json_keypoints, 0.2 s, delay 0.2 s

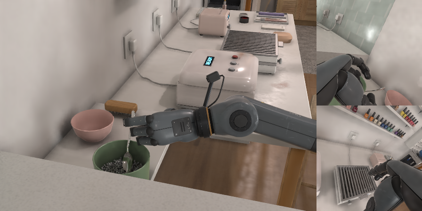R 603 68 331, 0 0 -100, 100 0 0, 96, tips 17 -13 122, 29 106 124, 6 107 125, -18 107 121. L 384 785 108, 85 33 -41, 28 -94 -18, 17, tips 17 -23 108, 26 -69 109, 6 -44 74, -13 -40 67. Camera -210 1057 516, 77 -42 -49, -48 -88 0
{"right": {"points": [602.8, 68.4, 451.5, 544.7, 68.4, 331.5, 660.7, 68.4, 331.4], "thumb": [16.8, -12.6, 122.0], "index": [29.1, 105.9, 123.5], "middle": [5.6, 106.9, 124.6], "ring": [-18.0, 106.8, 121.1]}, "left": {"points": [282.0, 745.4, 157.5, 389.2, 767.9, 105.1, 378.7, 802.9, 111.7], "thumb": [17.0, -23.1, 107.9], "index": [26.0, -69.4, 109.0], "middle": [5.6, -44.1, 74.4], "ring": [-13.1, -40.3, 66.6]}}

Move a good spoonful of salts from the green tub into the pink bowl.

{"right": {"points": [602.5, 68.3, 451.6, 544.5, 68.4, 331.7, 660.5, 68.4, 331.6]}, "left": {"points": [239.7, 729.3, 180.4, 350.0, 741.6, 126.1, 333.5, 796.7, 136.5], "thumb": [16.9, -7.2, 117.1], "index": [27.3, -82.4, 117.1], "middle": [5.6, -44.1, 74.1], "ring": [-13.2, -40.7, 66.2]}}
